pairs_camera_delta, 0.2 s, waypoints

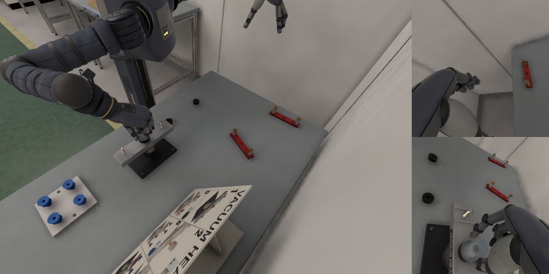R -196 -16 588, -3 62 79, 94 -25 23, 12, tips 1 27 125, 28 63 126, 7 45 70, -10 42 61, -21 40 56. L 201 -389 664, -3 62 79, -97 -20 12, 96, tips 15 12 123, 21 -106 124, 4 -106 125, -13 -107 122, -28 -104 102. Base. Camera 587, 3 -62 -78

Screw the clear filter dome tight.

R: position x=+0 y=+0 z=+0 rotation rx=-0.1 ry=+0.0 rz=+0.1 grip=-11 thumb thumb_x=+12 thumb_y=+8 thumb_z=-2 index index_x=-9 index_y=-8 index_z=-3 middle middle_x=+0 middle_y=+0 middle_z=+0 little little_x=+0 little_y=+0 little_z=+0 | L: position x=+0 y=+0 z=+0 | base forward=+0 left=+0 turn_left=+0.0
